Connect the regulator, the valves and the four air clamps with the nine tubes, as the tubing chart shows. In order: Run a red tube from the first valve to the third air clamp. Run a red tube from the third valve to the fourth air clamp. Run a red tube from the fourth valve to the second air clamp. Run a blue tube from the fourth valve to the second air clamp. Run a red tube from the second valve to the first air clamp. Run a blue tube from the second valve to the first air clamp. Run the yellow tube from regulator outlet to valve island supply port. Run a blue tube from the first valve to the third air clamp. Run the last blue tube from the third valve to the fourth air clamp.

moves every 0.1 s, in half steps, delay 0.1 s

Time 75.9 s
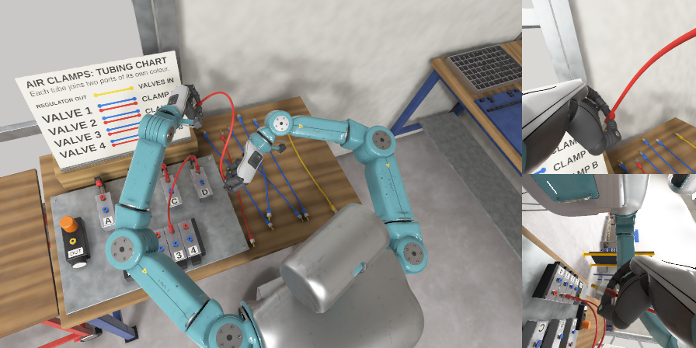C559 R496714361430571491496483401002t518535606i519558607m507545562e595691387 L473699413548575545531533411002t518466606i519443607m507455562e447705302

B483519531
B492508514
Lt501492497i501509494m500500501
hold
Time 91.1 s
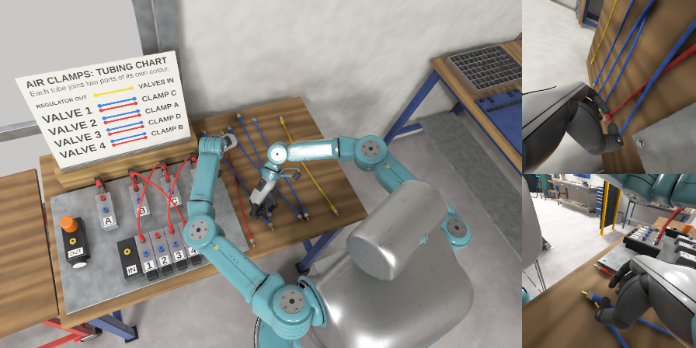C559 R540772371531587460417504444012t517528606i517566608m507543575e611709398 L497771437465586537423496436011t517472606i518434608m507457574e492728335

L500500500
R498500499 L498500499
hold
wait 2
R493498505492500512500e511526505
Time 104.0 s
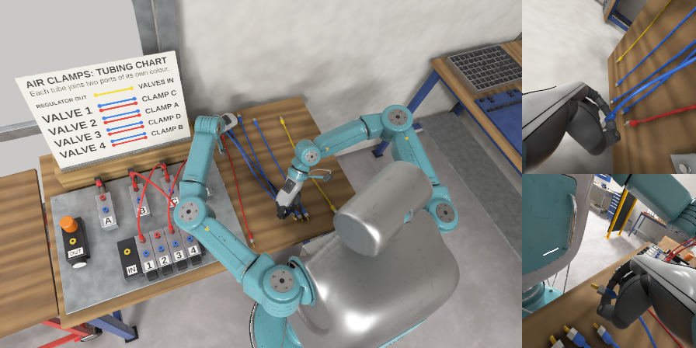C559 R558759371515597479427496432002t519534606i519557607m507545563e634697421 L503754447484595528435512425001t518465605i519442608m507455564e487720348

R514474548519490528500t501508496 L571420519494482468500
R514476548518490527500 L572422517496482469500i501509494m500499499
R514476548518490527500 L570422518494482468500t501490495i501511493
R515476546519490528500 L570422518493482470500t502488494i502513491
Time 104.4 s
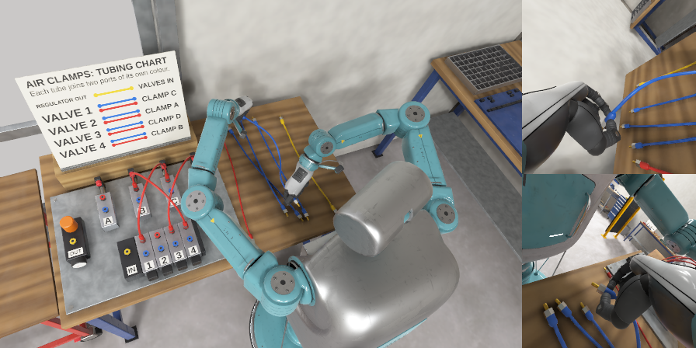C559 R560754381495600492433491427002t520534606i519557607m507545563e646695422 L519738451504597523450522416002t518465606i519443608m507455563e492714354

R514478548520492526500 L572420517493482470500i503513492
R514478548520492526500 L572422517494482468500e529462522
R514476548518490527500 L570422516496482469500t501486493i503514491
R516478548518490527500 L570422516496482469500t501484491i503516489
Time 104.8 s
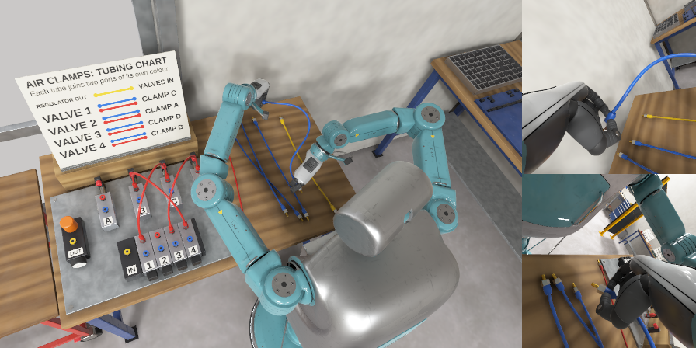C559 R562749392475597506440489421002t520534606i519557607m507545563e658697422 L534721455523595520467527410002t519465606i518443607m507455563e498706359

R516480548519492528500 L572422517494482468500t502482490i504517487
R514478548519492528500 L572424517494482468500
R515478546520492526500 L570424516496482469500
R514480548520492526500 L570424516496482469500
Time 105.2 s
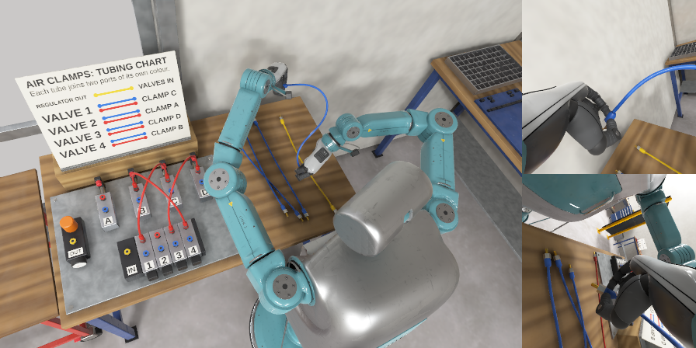C559 R565743404453587518448489415002t520534606i519557607m507545563e669701420 L552702458544587521488528405001t519465605i519443607m507455563e507699364

R514480548519490528500 L572422517494482468500
R512482542515492523500 L562434514496484473500t502484491i504517488e544452511
R506490523509496514500 L534464508t501488494i503514491m500500499e523472503
L506490501500496496500t500492497i502510494e503494499
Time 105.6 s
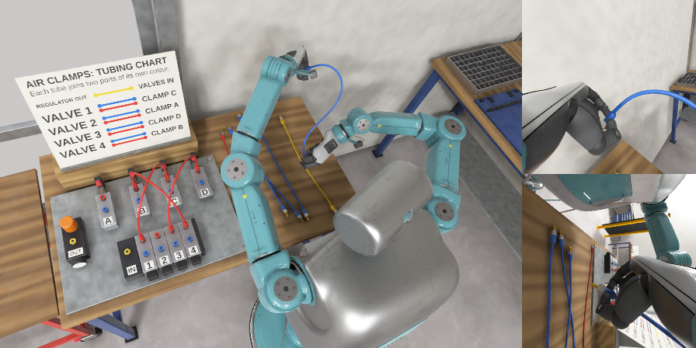C559 R567739412440576523454491412002t520534606i519557607m507545563e675705418 L565689461556579523503526403001t519465605i518443607m507455563e516691366

Rt499508496 Lt500494498i502508495
R500502500
hold
hold
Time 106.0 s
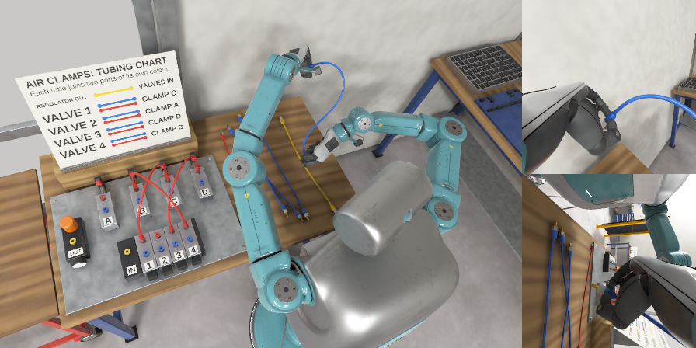C559 R567739412439576524454491411002t519534606i519557607m507545563e675705418 L565689461557579523504526403002t518466606i519443608m507455562e516691366

hold
hold
R501500498
hold
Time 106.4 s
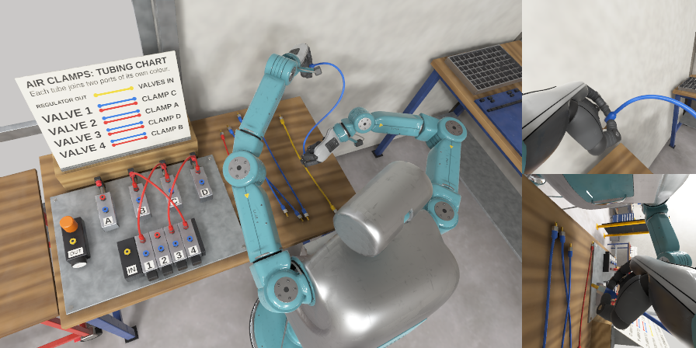C559 R567740412439576524454491411002t519534606i519557607m507545563e675705418 L565689461557579523504526403002t518466606i519443608m507455562e516691366

hold
hold
B499505506
B498516518
B496530533
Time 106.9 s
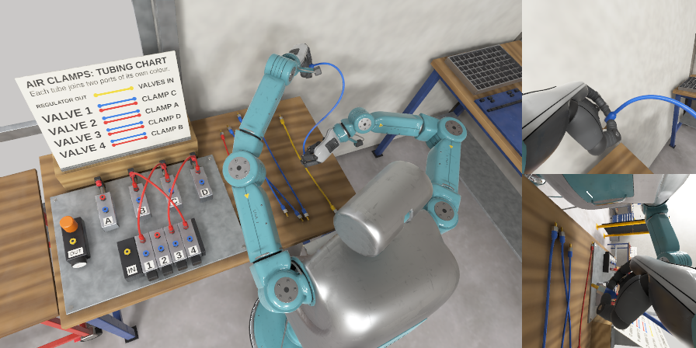C559 R565740411438575523456491411002t519534606i519557607m507545563e670705418 L562689460556579524505526403002t518466606i519443608m507455562e512691362

B494542547
L493498496 B492551558
B490557564
B490560568
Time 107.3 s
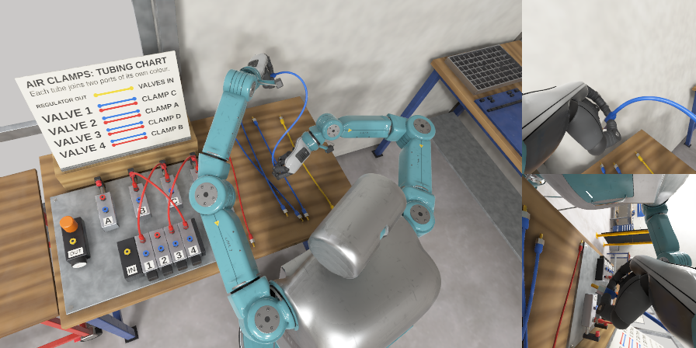C559 R527740388436576512472491404002t519534606i519557607m507545563e632705415 L515689436551579534522526406002t518466606i519443608m507455562e485691333

B490559568
B490556564
B491550557
R502498501500500500500 Lt501491496i501510493m500500501 B493541547
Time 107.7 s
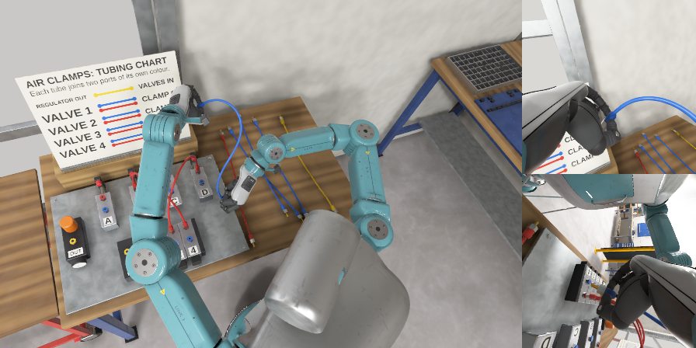C559 R494740359435576500490491401002t519534606i519557607m507545563e589705403 L474689405545579543539526411002t518466606i519443608m507455562e461691294

Li501511493 B496530535
Lt501493497i502509494 B498517520
hold
Lt501490496i503511492
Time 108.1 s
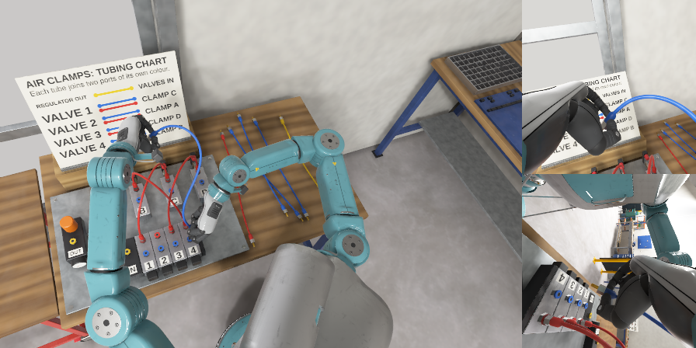C559 R480739342435576494499491400002t519534606i519557607m507545563e574705396 L456689385541579547546526415002t518466606i520443608m507455563e455691279

hold
Lt501493498i499509494
R499500497
hold
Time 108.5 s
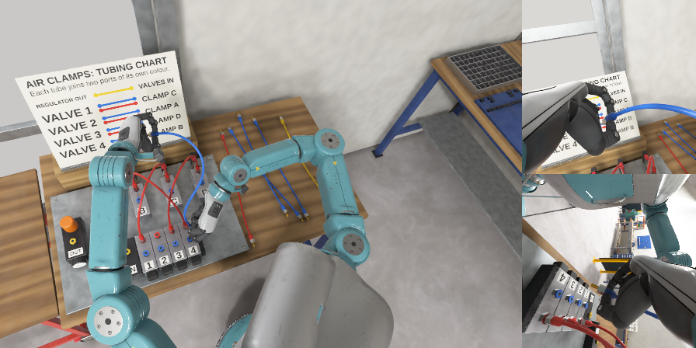C559 R480739343435576494498491400002t519534606i519557607m507545563e575705397 L457689387541579546546526415001t517465606i523443607m507455563e455691279

Lt503493497
hold
hold
hold
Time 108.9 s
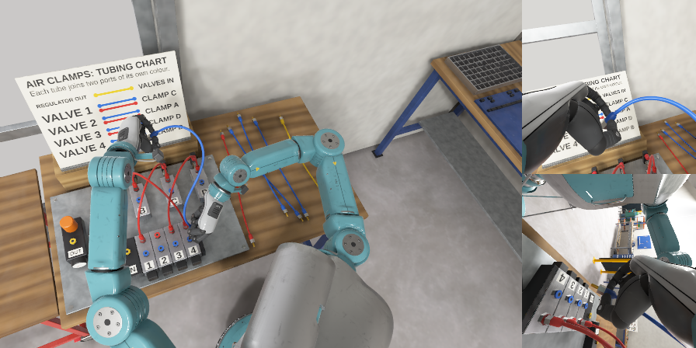C559 R480739343435576494498491400002t519534606i519557607m507545563e575705397 L457689386541579546546526415002t519466606i519443607m507455563e455691279

R500500500499500502500 L496506498501498498500
R504498502502498510500 L479538489505492487500
R505494503503494520500 L462576478507486474500
R506494505503492524500 L452594471508482468500t501491496
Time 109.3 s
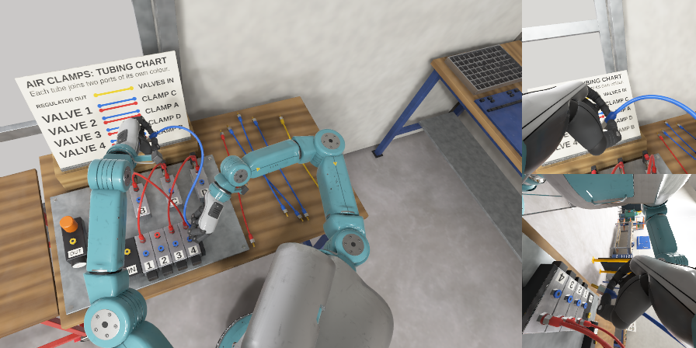C559 R481739343431572494500492400002t519534606i519557607m507545563e578707397 L454694385543575549551524418002t519466606i519443607m507455563e449699275

R506494505502494526500 L452596471508482466500t501493497i501508495
R508494506504494527500 L454596472508482466500
R506494505505492525500 L454596472508482466500e476578447
R504496505503492524500 L452596471509482469500
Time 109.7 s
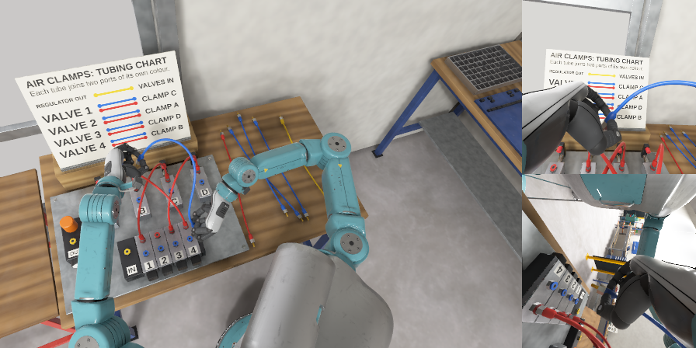C559 R482737344419558492506495400002t519534606i519557607m507545563e584711397 L444714379553560560567515427002t519466606i519443607m507455563e442717263

R504498505503494524500 L454596472508482468500
R503504504503494524500 L461596475507484470500
R498516504502494521500 L471596483507486474500
R487546500 L488596501506492485500
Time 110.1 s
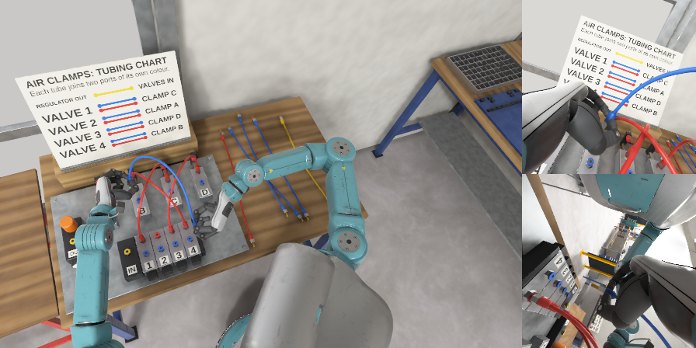C559 R482737345410542489512499401002t519534606i519557607m507545563e588717396 L435736374556542571578501437002t519466606i519443607m507455563e442733255

R476572499 L506590514503496495500
R475582496500500500500 L514584521t501491496i502509494e521530515
R479574496 L515572519
R488544498t500510495i502489493 L508544511
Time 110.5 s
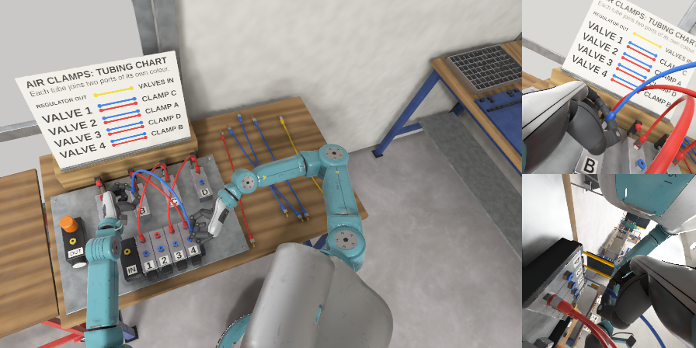C559 R477751345409541488513500401002t519534606i519557607m507545563e583725395 L436752377556540572579500439002t519466606i519443607m507455563e446740257

R496516500t499508497i501491495 Lt500490496i501511493
L500500500t500493497i501508494
Li501508495
hold
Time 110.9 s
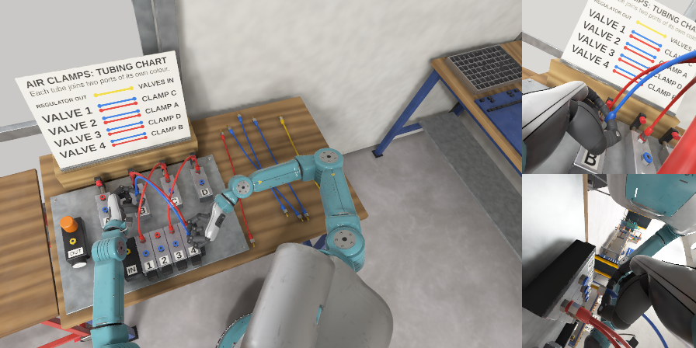C559 R476755344409541488513500401002t517534606i519557607m507545563e583726395 L437756378556540572579500439002t519466606i519443607m507455563e447741258

hold
hold
R499498502
hold
hold
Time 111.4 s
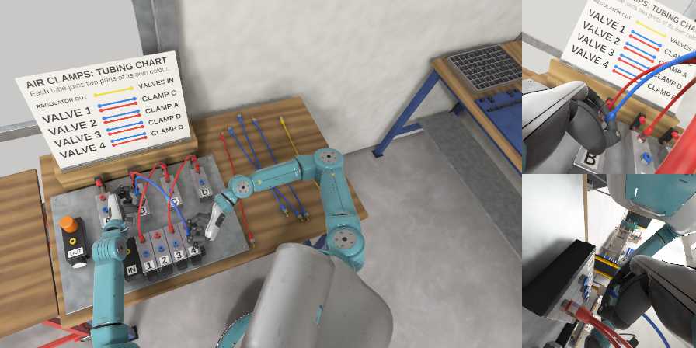C559 R476755345409541489512500401002t517534606i519557607m507545563e583726395 L437756378556540572579500439002t519466606i519443607m507455563e447741258

hold
R501504498497500501500 L500504500504500500500
R501506498495500502500 L499508502512500499500
R503508499493500501500 L499510502515500497500
R504508497495500502500 L497510501515500497500
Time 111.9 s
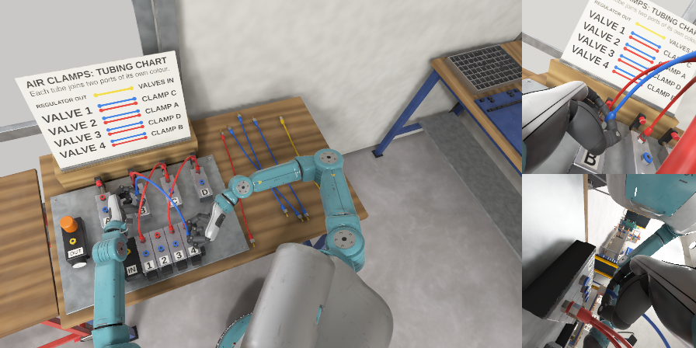C559 R476755345409540488512497401002t517534606i519557607m507545563e583728394 L437757378556536574579503439002t519466606i519443607m507455563e449744258

R501512498 L497512501510500498500
R500512500497500501500 L499514502
R500512500 L500514500
R500512500500500500500 L500512500
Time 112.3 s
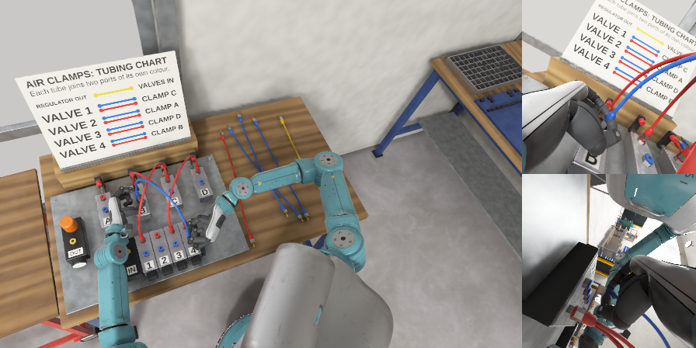C559 R477758344409539486512495401002t517534606i519557607m507545563e584731394 L437759378557531576579506439002t519466606i519443607m507455563e451747258

hold
R500506500 Lt500492497i502509494
Rt502510495i502490493 Lt500490496i502511493
Rt503512494i503488492 Lt500488494i503513491
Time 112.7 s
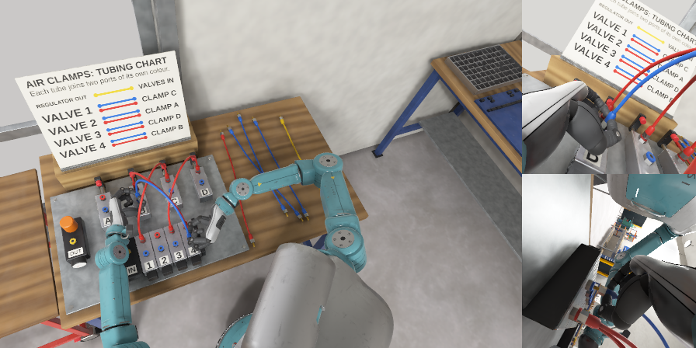C559 R477759344409539487512495401002t517534606i519557607m507545563e584731393 L437760378557531576579506439002t519466606i519443607m507455563e452747259

Rt503514493i503486491 Lt500486493i503514490
Rt503517491i504484489 L499506497t501483491i504517488
R499506502t503519489i504483488 L500508496t501482491
R499508502 L500510496t501481491i504519487
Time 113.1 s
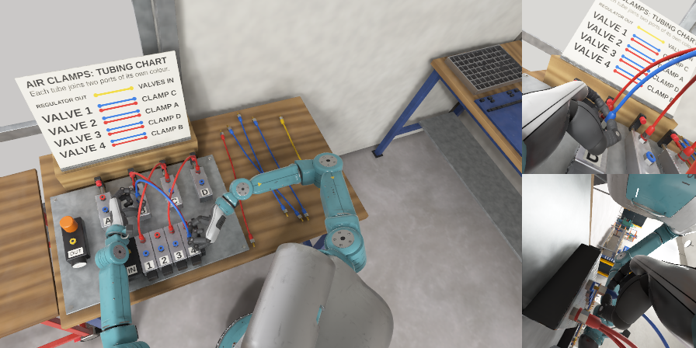C559 R477759344409539487512495401002t517534606i519557607m507545563e584731393 L437760378557531576579506439002t519465606i519443607m507455563e452748258

R499512502 L502514496
R499514502 L501518498
R499512502 L499518497
R501514503 L499520497
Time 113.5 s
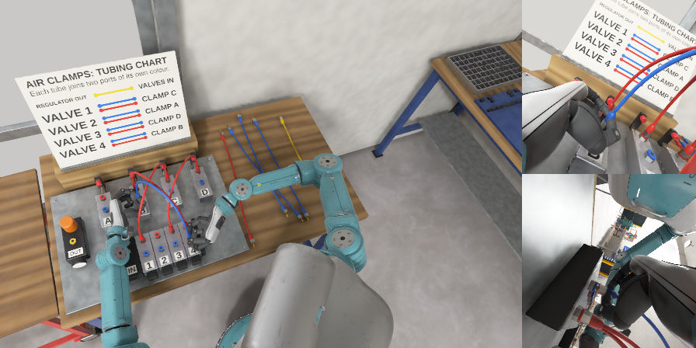C559 R476760344409539487512495401001t517535606i519557607m507545563e584732393 L437761378557531576579506439001t518464606i519442608m507455563e452748258

R499516502 L499522497
R499518502 L499526497
R499520502 L501528498
R499520502 L501528498
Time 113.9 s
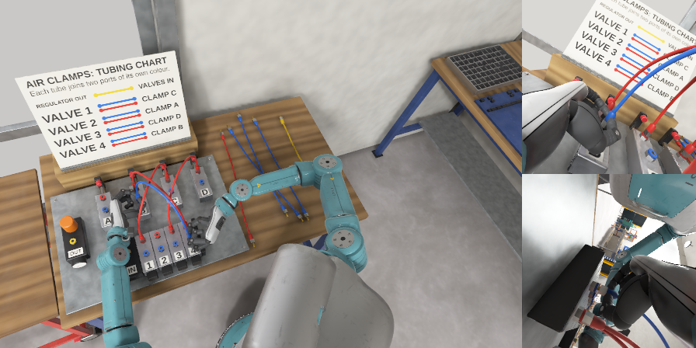C559 R477761344409539487512495401001t516535606i519557607m507545563e584732393 L437762378557530577579507439001t519464606i519442608m507455563e453749259

R499516502
L501520498
hold
Lt501483491i505520485
R499512502
R499508502 L501514498
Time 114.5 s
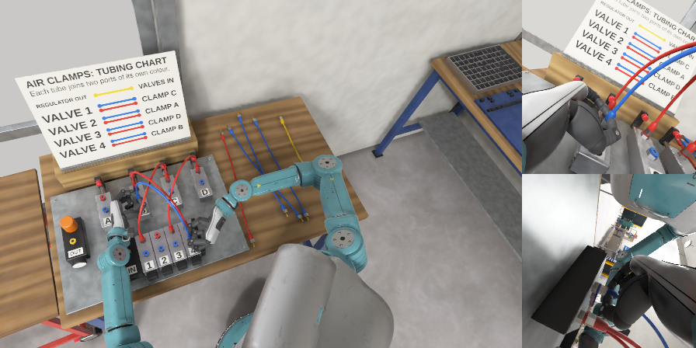C559 R477761344409539487512495401001t516535606i519557607m507545563e584733393 L437762378557530577579507439001t519464606i518442608m507455563e453750259

R501504503 L499508497
R501500503 L498502499
R501496503 L498496499
hold
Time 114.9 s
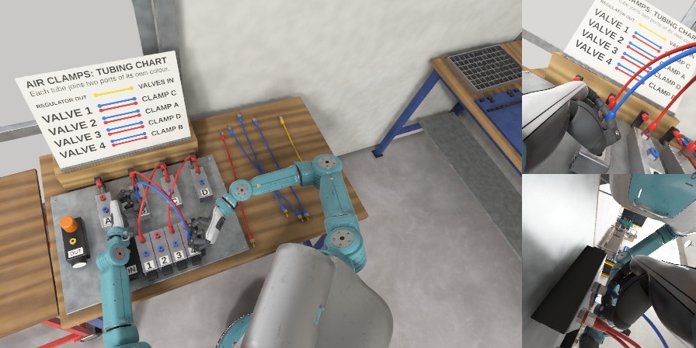C559 R477761344409539487512495401001t517535606i519557607m507545563e584732393 L437762378557531576579506439001t519464606i518442608m507455563e452749258

R502496501
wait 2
R500500500t502510495i502490494 L500500500t500491496i502511493
R500504500t499500500i500499500 L500504500t501500500i500501500
Rt500499500i500501500 Lt500501500i500499500
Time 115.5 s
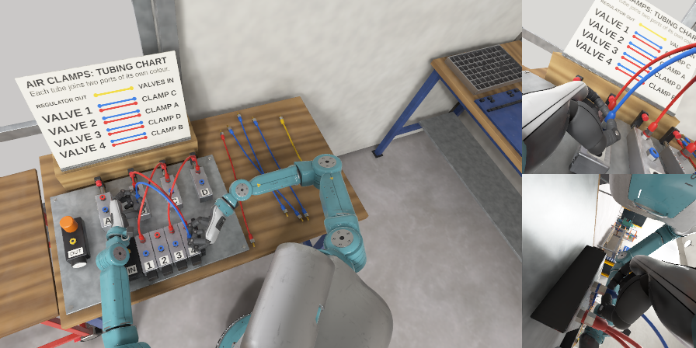C559 R477761344409539487512495401001t518535606i519557607m507545563e584732393 L437762378557531576579506439001t518465606i518442608m507455563e453749258

R500504500t500498500i500502500 L502506501t500502500i500498500
Rt500497500i500502499 Lt500502500i500498500
Rt501497501i500502500 Lt500503501i500497500
Rt500497501i499502500 Lt500503500
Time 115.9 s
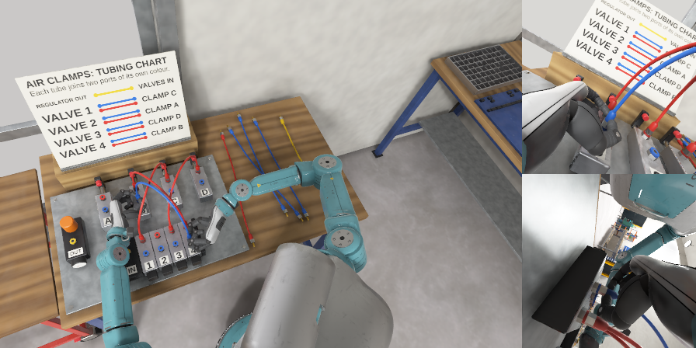C559 R477761344409539487512495401005t517532606i518560607m507545563e584732393 L437763378557531576579506439005t519467607i518440608m507455563e453749258

R502498501t500499500m500500501 L498498499
R509480500i500502500m500499505 L495480493t500500499i500498499m500501505
R519458503i500502500m500499506 L488458485t499499500m500501506
R531438505m500500506 L480438474m500500506e462464469
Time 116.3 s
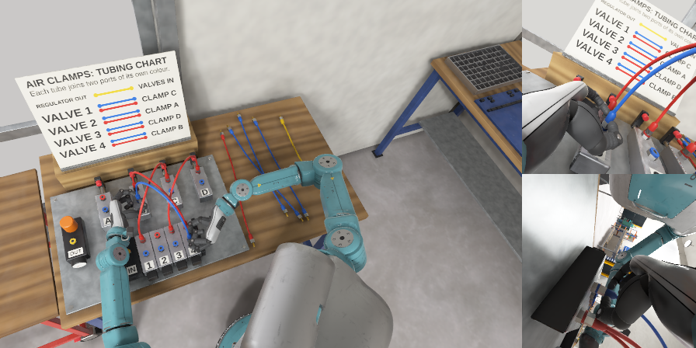C559 R479757345409539487512495401008t517530606i518562607m507544566e586730394 L436758376557531576579506439008t518469606i518437608m507456566e450747256

R542428506t500498500i499503500m499500506 L477426466497502501500t499502500i499497500m500500506
R545424512m499499505 L479420462496502503500i499498500m500501505
R540430518501500498500m500499504 L490424463495504509500t500503500m500501504
R525456526501498494500i500501500m500500502 L511444474491508518500
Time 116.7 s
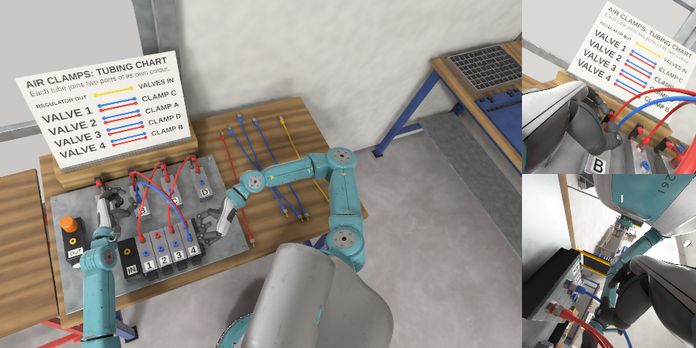C559 R488742347409540487512495401011t517529606i518565607m506544573e595721395 L432743369557535575578507438010t518471606i517435608m507456573e442738248

R507480530500498491500m500500501 L534464486484510526500t500501500m499500501
R498494535500500491500m500500501 L546476494480512530500
R497496537502500492500 L549478496481512533500m500500501
R497496537502500492500 L552478495481512533500m500500501
